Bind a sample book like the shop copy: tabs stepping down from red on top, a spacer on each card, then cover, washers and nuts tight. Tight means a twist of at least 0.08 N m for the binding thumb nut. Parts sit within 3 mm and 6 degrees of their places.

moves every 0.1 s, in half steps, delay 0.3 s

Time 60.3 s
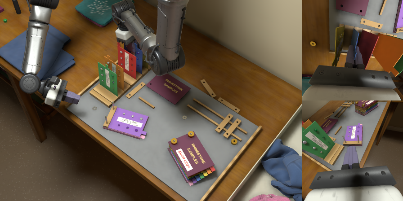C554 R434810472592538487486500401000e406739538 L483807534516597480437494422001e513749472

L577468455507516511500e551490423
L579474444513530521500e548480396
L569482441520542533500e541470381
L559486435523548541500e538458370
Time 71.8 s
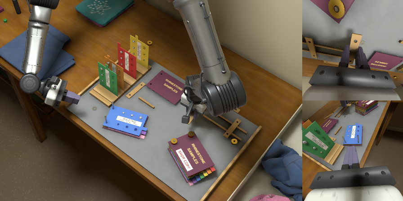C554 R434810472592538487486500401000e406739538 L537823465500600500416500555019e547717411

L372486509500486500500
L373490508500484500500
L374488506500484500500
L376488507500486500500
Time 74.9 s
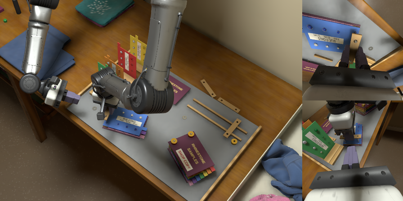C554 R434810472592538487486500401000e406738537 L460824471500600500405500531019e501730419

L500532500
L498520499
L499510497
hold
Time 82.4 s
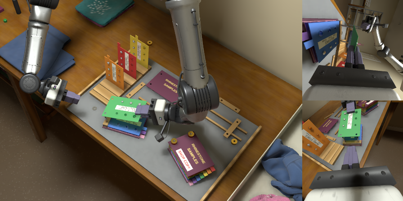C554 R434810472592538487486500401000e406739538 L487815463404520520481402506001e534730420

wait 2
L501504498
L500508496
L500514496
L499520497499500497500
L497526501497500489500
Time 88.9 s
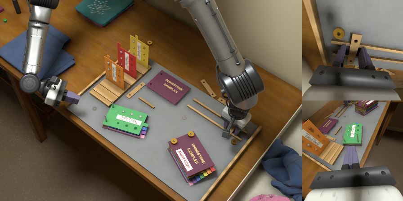C554 R434810472592538487486500401000e407738537 L579836457499600500423499564036e561718422

hold
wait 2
L497486501
L489470503
L459458506
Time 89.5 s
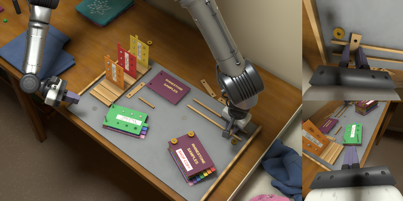C554 R434810472592538487486500401000e407738537 L579836457499600500423499564019e561718422

L422456510500498500500e477478456
L389462517500492500500e464488458
L373468519502488501500e457498466
L367474522502486501500
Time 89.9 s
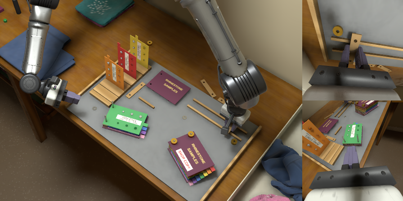C554 R434810472592538487486500401000e407738537 L575830458499600500423499564019e562715418

L366480524500486500500
L366484524500486500500
L365484521500486500500
L365486517500486500500
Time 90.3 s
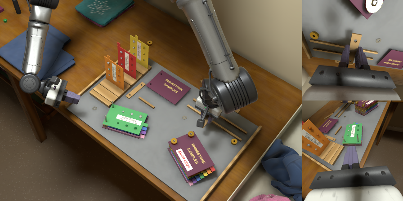C554 R434810472592538487486500401000e406739538 L550823461499600500418499558019e553713410

L366488515500486500500
L365486514500486500500e419524500
L364484511500486500500e416522502
L364486511500486500500e417522507
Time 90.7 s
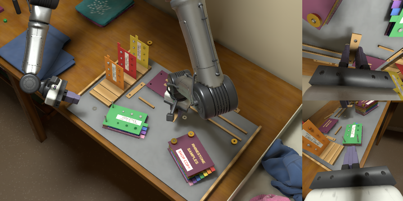C554 R434810472592538487486500401000e406739538 L522820466499600500413499549019e541718409

L365488514500486500500e416522514
L366492515499486502500e414520517
L369498510499488502500
L392506507
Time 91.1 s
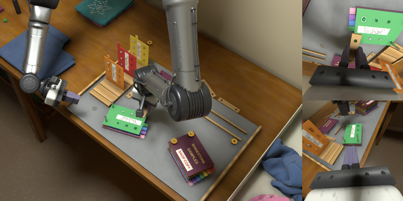C554 R434810472592538487486500401000e406738537 L493817469500600500408500539019e523723410

L419514504
L455520502
L481522501
L497516501
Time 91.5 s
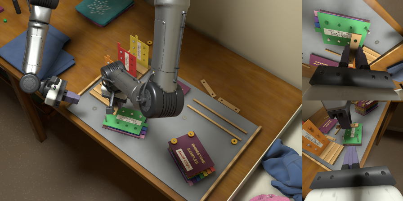C554 R434810472592538487486500401000e406739538 L467816471499600500405499532019e506727414

hold
hold
hold
hold
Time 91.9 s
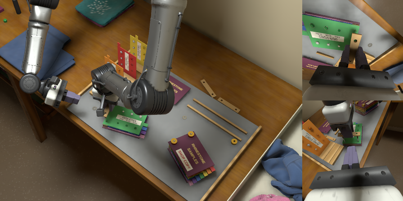C554 R434810472592538487486500401000e406738538 L461820471499600500405499532019e501729417

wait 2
L498502499500498500500
L498504496
L498508496501498498500
L499512497
L498514499
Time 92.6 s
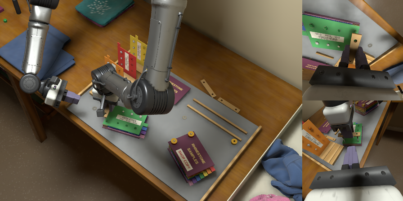C554 R434810472592538487486500401000e406738538 L460821471499600500405499531019e501729417

L500512500
L500508500
hold
hold
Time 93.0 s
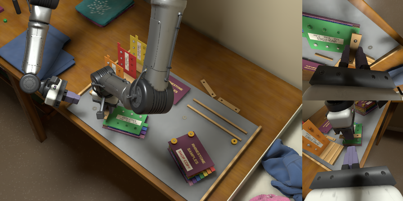C554 R434810472592538487486500401000e406738538 L460823471500600500405500531019e501730418

hold
L499520502
L501540503
L502542501
L501530498
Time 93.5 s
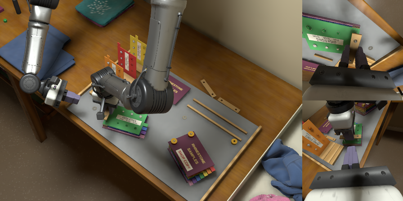C554 R434810472592538487486500401000e406738538 L460824471500600500405500531019e501730419

L499516497
hold
hold
hold
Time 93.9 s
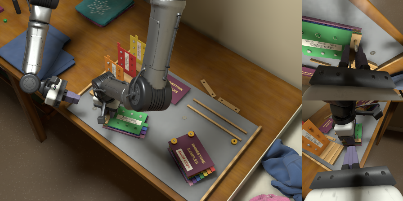C554 R434810472592538487486500401000e406738538 L460831471500600500405500531019e500733423

L500500500500500500515
L500500500500500500510
hold
hold
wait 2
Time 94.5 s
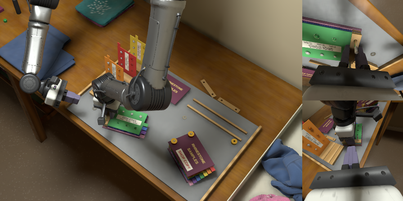C554 R434810472592538487486500401000e406738538 L460832471500600500405500531019e500733423

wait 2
L500480500
L501456503500498500500
L503424506499492502500
L508402514497482501500
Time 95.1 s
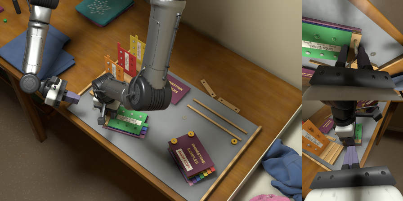C554 R434810472592538487486500401000e406738538 L460832471500600500405500531029e500733423

L519394532496464500500
L530400552493446500495e535506504
L542420580493434500500e537530535
L549442600493430500500e538548566
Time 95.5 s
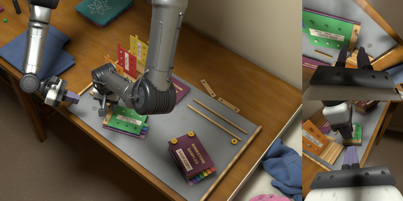C554 R434810472592538487486500401000e406738538 L461817472499600499403499525029e503729417

L551462615492430502500
L550472621490432501500
L548476625493432500500
L545478626493436500500
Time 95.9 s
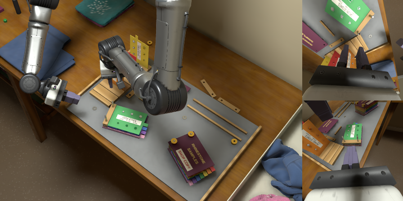C554 R434810472592538487486500401000e406738537 L469800487500600494402499481024e511734423

L542480626493446500500
L537482623495458501500
L531482610497476501500e507512603
L525482593
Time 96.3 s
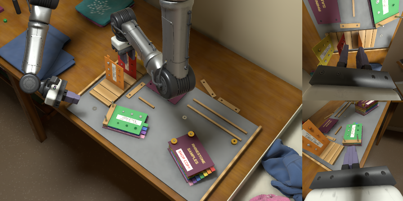C554 R434810472592538487486500401000e406738537 L480794513504599489423496437024e520746448

L515486566
L510492543500500500500
L505498519
hold
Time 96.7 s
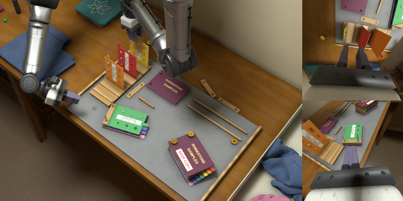C554 R434810472592538487486500401000e407738537 L486791537506599487437494423024e522749471

hold
hold
hold
hold
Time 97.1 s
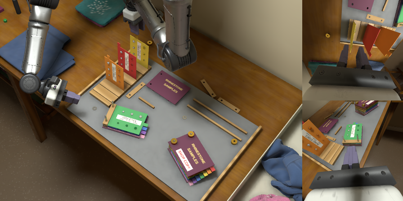C554 R434810472592538487486500401000e407738537 L488790542506599487437493423024e522749476

hold
L500508500
L499520497501498498500
L500536496503496499500
L504548493
L504558493
L501562494500500500476
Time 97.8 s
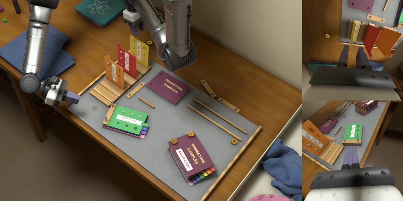C554 R434810472592538487486500401000e407738537 L488792542506599487437494423024e522749476

L500550496
L501530498
L501514498
hold
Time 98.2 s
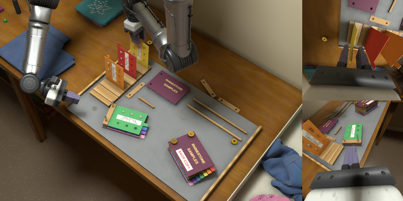C554 R434810472592538487486500401000e407738537 L488803541506599488438495422024e523749474

hold
hold
hold
L500500500500498500500
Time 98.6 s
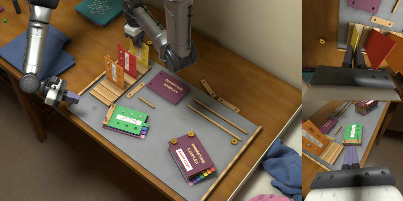C554 R434810472592538487486500401000e406738537 L489808540506599488438495422005e523749474

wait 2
L499480502
L502462501e500500493
L510454490
L523456472
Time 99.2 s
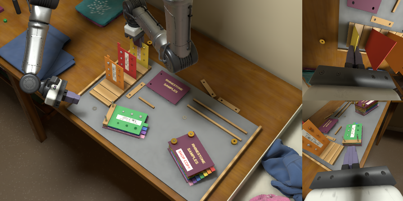C554 R434810472592538487486500401000e407738537 L489807540506599488437495422001e523749474

L544464440
L558474411499500502500
L563486391497508510500
L557492385492518521500e551464379
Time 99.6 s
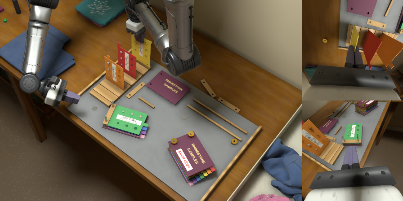C554 R434810472592538487486500401000e406738537 L492798537506599489438495422001e525748471

L543494386488528537500e541454378
L529494390485536549500e536446382
L520492394483540553500
L513490394483542553500
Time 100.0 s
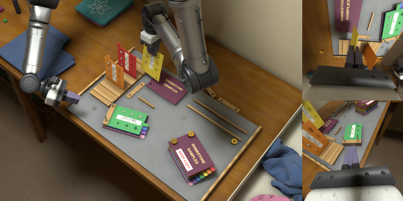C554 R434810472592538487486500401000e406738537 L504795514494599485433485428001e537743449

L499490398483542553500
L485492401485542554500e536428426
L471496410485542554500
L464504414482540554500e519448455
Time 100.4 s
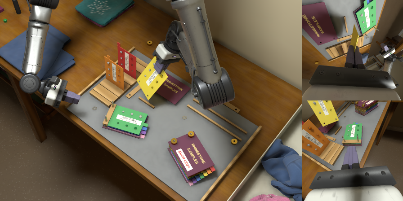C554 R434810472592538487486500401000e406739538 L508793491453586482427451452001e545730426

L451514425484540555500e504470472
L445526436485542554500e479494484
L442546453483542553500e450524499
L446562469485538549500e433550519
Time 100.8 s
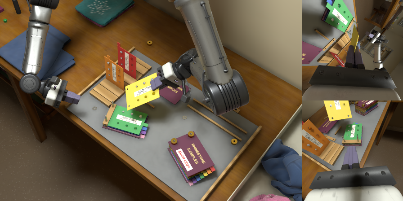C554 R434810472592538487486500401000e406738538 L501793472420559493443420480001e550717412

L461570487491528536500e438558536
L477568496494516522500e451554545
L489554498497508510500
L496538500498502503500
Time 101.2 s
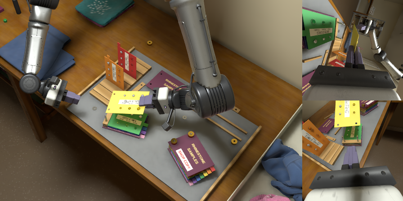C554 R434810472592538487486500401000e406738537 L490804463405526515474404502001e541721412

L498520499
hold
hold
hold
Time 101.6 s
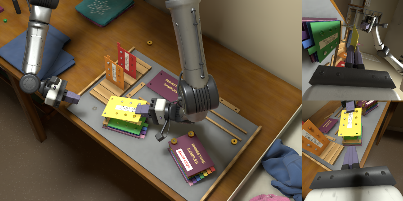C554 R434810472592538487486500401000e407738537 L487814463404519519481402505001e534730420

L500500500
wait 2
L501504498
L499510497500502500500
L499516497
L498520499499500497500
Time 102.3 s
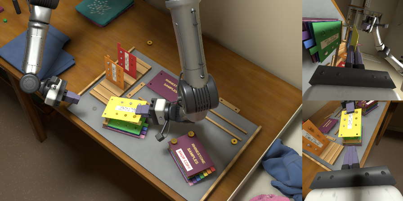C554 R434810472592538487486500401000e407738537 L487814463404520519481402506001e533730421

L497524501498500492500
L495524501496500486500
L495518501495500488500
L497512501496500491500
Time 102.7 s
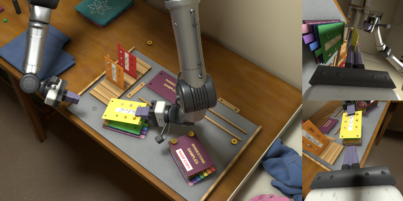C554 R434810472592538487486500401000e407738537 L487817462404520520480402506001e532732422

L500506500497500494500
L500502500499500497500
hold
hold
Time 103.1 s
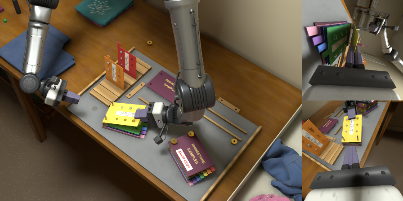C554 R434810472592538487486500401000e407738537 L486821463406529519472404509001e532732423

L500500500500500500540
L500500500500500500540
L500500500500500500540
L500498500500500500540
L500498500500500500540
L501500498500500500540
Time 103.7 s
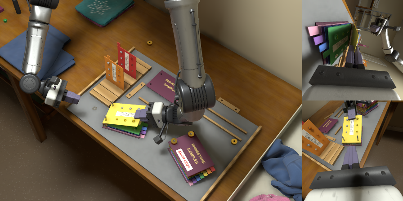C554 R434810472592538487486500401000e407738537 L486822463407530519471405509001e532732423

L500500500500500500533
L500500500
hold
hold
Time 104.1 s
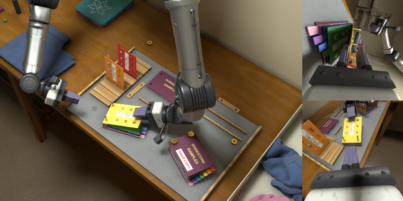C554 R434810472592538487486500401000e407738537 L486822463407530519471405509030e532732422

hold
hold
L516494496499498497500
L536488493500498496500
L559484486501496491500
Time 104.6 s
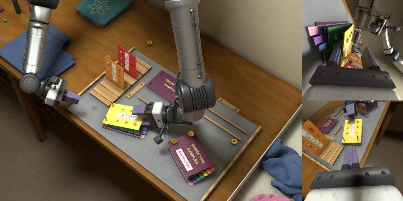C554 R434810472592538487486500401000e407738537 L486822463407530519471405509054e532732422

L573484486504494486500
L586488503503490479500
L592494528504486472476
L600506555508480458500e550488510
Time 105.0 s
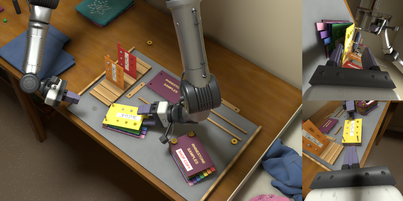C554 R434810472592538487486500401000e407738537 L493820461407533517468406508054e536729420

L605516574509474445500e547496523
L607522587509470441500e546504536
L608524593510470439500e543512546
L603522597510472439500e533516551
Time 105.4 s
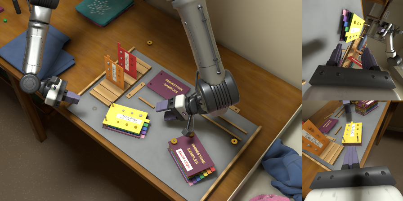C554 R434810472592538487486500401000e407738537 L513819466415552509448415500054e547724419

L599520597508472438500e524520555
L594520596508470438500e515526557
L589520591509472441500e508528558
L572516579508476447500e502524552
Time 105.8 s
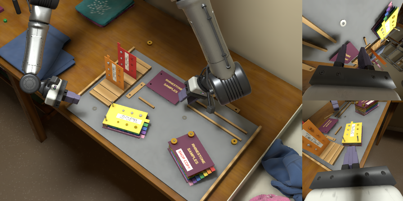C554 R434810472592538487486500401000e406738537 L535823485445583499418446481030e556726428

L555512564507480456500e496520546
L535510543504486472500e494516534
L519506527502492485500
L507504511500496493500
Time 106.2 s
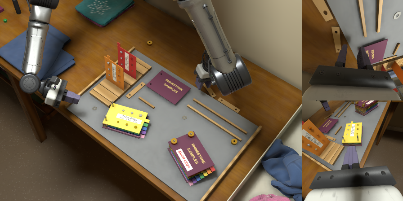C554 R434810472592538487486500401000e406738538 L554827504485599498409485461030e558732440

hold
L500500500
hold
hold
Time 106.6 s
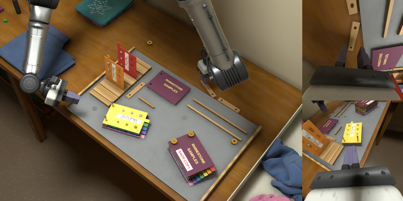C554 R434810472592538487486500401000e406738537 L559828511499600499411499454030e558734445

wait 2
L502506497500500500496
L504510493
L506516490500502500500
L504524489500502500506
L502540492
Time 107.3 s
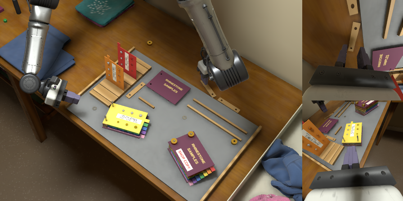C554 R434810472592538487486500401000e406738537 L560829511499600499411499454030e558734446

L499550497
L498544499
L498528499
L501514498
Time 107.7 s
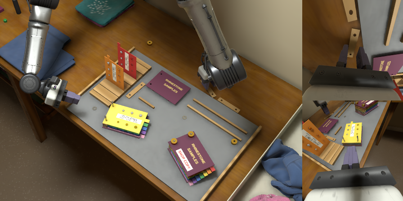C554 R434810472592538487486500401000e406738537 L560835509499600499411499455026e557735447

hold
L500500500
L498500499500500500474
hold
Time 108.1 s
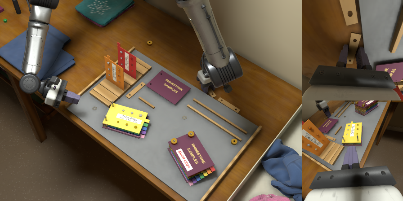C554 R434810472592538487486500401000e406738537 L560841509499600499411499455026e555737451

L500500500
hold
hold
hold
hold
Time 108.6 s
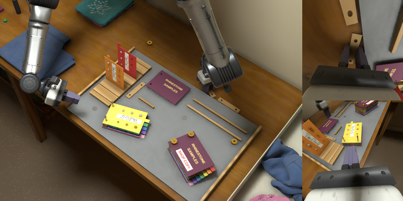C554 R434810472592538487486500401000e406738537 L560841509499600499411499455020e555737451

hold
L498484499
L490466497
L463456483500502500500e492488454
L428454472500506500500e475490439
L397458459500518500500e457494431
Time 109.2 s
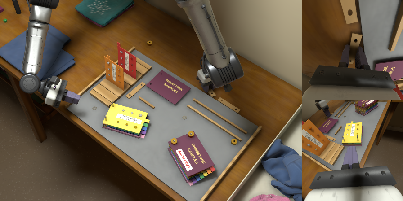C554 R434810472592538487486500401000e406738537 L560839509500600499411499455019e555737450

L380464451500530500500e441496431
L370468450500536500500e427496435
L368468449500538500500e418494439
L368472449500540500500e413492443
